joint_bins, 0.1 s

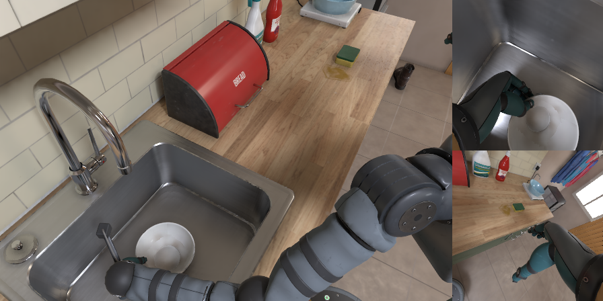R joints 122 66 -83 125 -93 98 -113, 384 -218 1192, 0 1 -100, 98 -18 -1, 96, tips 15 -12 123, 21 106 124, 4 106 125, -13 107 122, -28 104 102. L joints -17 41 54 56 56 -67 42, 234 598 786, 49 -49 -72, 1 -83 56, 0, tips 16 -38 123, 21 -53 125, 1 -52 123, -12 -48 121, -27 -50 109. Torso joints 777. Camera -115 477 1582, 63 -17 -76, -24 -97 2

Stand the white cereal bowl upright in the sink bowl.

128 128 128 128 128 128 128 255 128 128 128 128 128 128 128 128 128 128 128 128 128 128 128 129 128 128 126 128 129 127 0 128 128 128 128 128 128 128 128 128 128 128 128 128 128 128 128
